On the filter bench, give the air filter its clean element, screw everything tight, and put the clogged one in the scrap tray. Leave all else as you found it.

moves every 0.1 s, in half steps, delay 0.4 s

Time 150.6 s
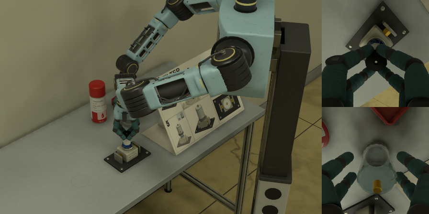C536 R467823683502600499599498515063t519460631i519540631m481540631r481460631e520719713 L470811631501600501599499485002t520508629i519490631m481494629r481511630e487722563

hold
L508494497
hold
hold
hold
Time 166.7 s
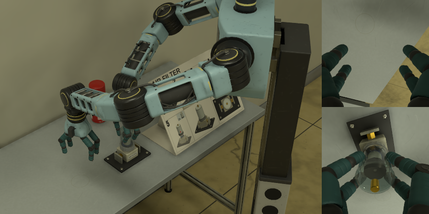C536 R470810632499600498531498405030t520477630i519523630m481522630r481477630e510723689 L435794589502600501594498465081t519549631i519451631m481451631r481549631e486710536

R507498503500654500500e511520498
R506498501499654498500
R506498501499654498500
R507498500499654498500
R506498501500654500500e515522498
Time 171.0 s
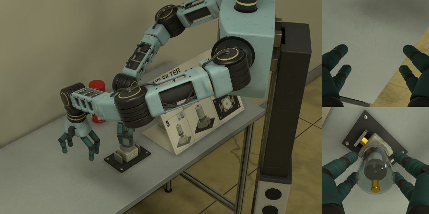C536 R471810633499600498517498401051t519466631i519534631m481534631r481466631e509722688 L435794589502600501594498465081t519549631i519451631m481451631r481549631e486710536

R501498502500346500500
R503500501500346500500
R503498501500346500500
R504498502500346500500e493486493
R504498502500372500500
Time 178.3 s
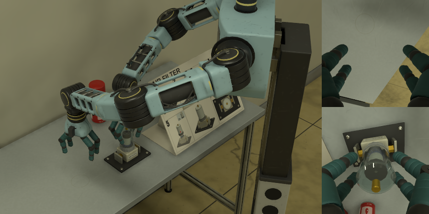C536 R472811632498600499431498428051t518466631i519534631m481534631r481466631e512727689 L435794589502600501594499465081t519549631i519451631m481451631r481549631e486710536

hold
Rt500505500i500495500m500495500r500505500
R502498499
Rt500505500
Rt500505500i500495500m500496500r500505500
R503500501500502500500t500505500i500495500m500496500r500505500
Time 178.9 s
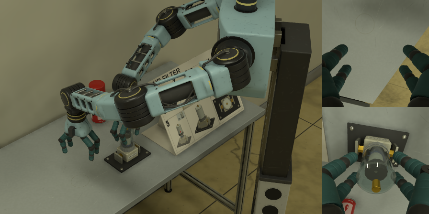C536 R472811632498600499442498419051t518467631i519534631m481534631r481466631e511725688 L435794589502600501594498465081t519549631i519451631m481451631r481549631e486710537

Rt500505500m500496500
R503498501t501500500i500496500m500496500r500505500
R503498501498508501500t501500500i500499500m500500501r500501500
R503498501498542501500t500513496i500481494m500482494r500519494
R503498501500582500500t500523492i500467486m500467486r500533486
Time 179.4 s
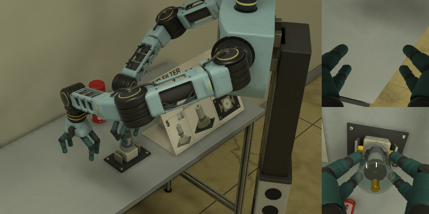C536 R472811632499600499442499419036t518474631i519527631m481527631r481473631e511726688 L435794589502600501594498465081t519549631i519451631m481451631r481549631e486710537

R503498501500612500500t499524490i500465483m500465483r500535483
R503498501500626500500t499525489i500462480m500462481r500538480e509516499
R503498501501630502500t499527487i500459476m500459477r500541476
R503496501500630500500t499530485i500456472m500456473r500544472
R503496501500630500500
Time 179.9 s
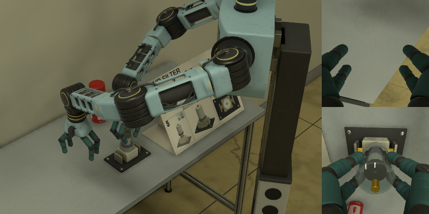C536 R472811632498600500422498438030t519477630i519524630m481524630r481477631e512727688 L435794589502600501594498465081t519549631i519451631m481451631r481549631e486710536

R503498501500630500500e513518499
R503498501500622500500
R503498501500610500500
R503498501500596500500t499527487i500458475m500458476r500541475
R503498501500586500500t499522491i500465483m500465483r500535482
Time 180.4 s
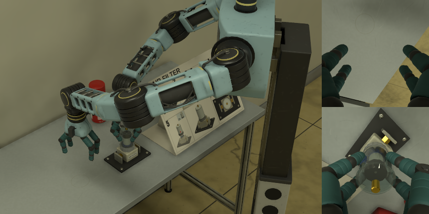C536 R472811630499600501403498525029t519478630i519523630m481524630r481477630e515731688 L435794589502600501594498465081t519549631i519451631m481451631r481549631e486710536

R503498501500580500500t499525489i500461479m500461479r500538479e505508497
R503498501500572500500t499528487i500457475m500457475r500542475
R503498501500554500500t500530486i500457473m500455472r500543473
Rt500529486
Rt500527487r500545472
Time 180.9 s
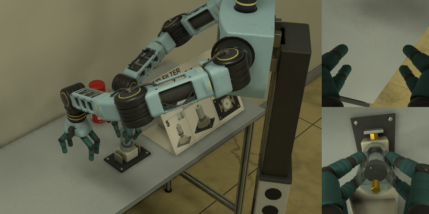C536 R471811629500600502444498583029t519477630i519523630m481525631r481478630e517735688 L435794589502600501594498465081t519549631i519451631m481451631r481549631e486710536

hold
hold
Rt500520491i500467482m500462482r500536481
Rt500507498i500488496m500486496r500513496
Rt500499500i500501500m500501500r500499500
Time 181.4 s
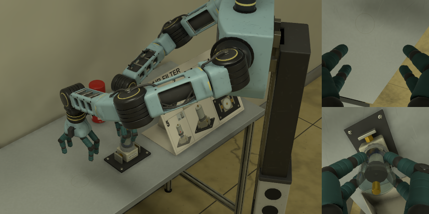C536 R470811628501600502464498593024t519480629i519521630m481526631r481477631e517735687 L435794588502600501594498465081t519549631i519451631m481451631r481549631e486710536

R508494505t500497500i500503500m500503500r500497500
R506472506t500495500i500505500m500504500r500495500
R507442507500506500500t500481501i500521500m500516500r500484500
R509402504t500464500i500536498m500529499r500469498
R511372495500494500500t500461500i500541498m500533500r500465499
R526360474500476500500t500476500i500527500m500522500r500475500e475456516
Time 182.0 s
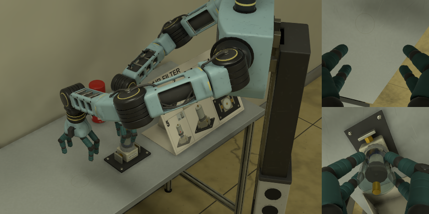C536 R470810628501600502468498595031t519477629i519524631m481530631r481472631e517735688 L435794588502600501594498465081t519549631i519451631m481451631r481549631e486710536

R547362451502454499500i500512500e471452502
R570378432502434499500
R585398422502422499500
R581424427502426499500
R568448443501440497500
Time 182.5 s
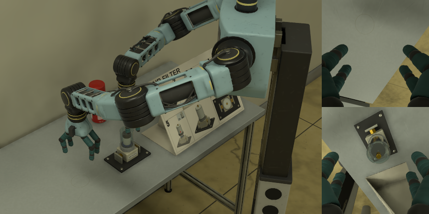C536 R474786626499600502459498591111t519437631i519564630m481563631r481437631e514728693 L435794589502600501594498465081t519549631i519451631m481451631r481549631e486710537

R544470465501460497500
Rr500501500
hold
hold
hold
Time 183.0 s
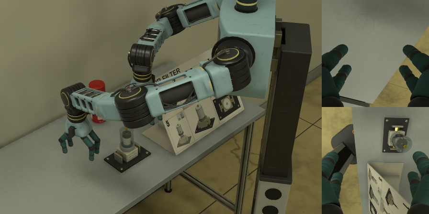C536 R489771612499600502423498564110t519437631i519564631m481563631r481436631e510723687 L435794588502600501594499465081t519549631i519451631m481451631r481549631e486710537

hold
hold
hold
R503500501
hold
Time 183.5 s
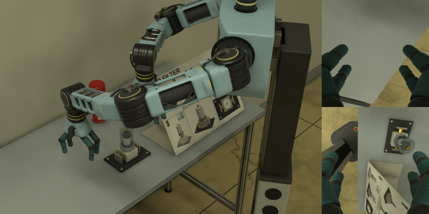C536 R490770612499600502421498561110t519437631i519564631m481563631r481437631e509723686 L435794589502600501594498465081t519549631i519451631m481451631r481549631e486710537

hold
hold
hold
hold
hold
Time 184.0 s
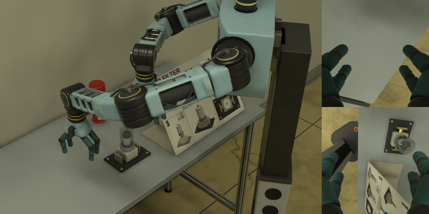C536 R490770612499600502421498561110t519437631i519564631m481563631r481437631e509723686 L435794589502600501594498465081t519549631i519451631m481451631r481549631e486710537

done
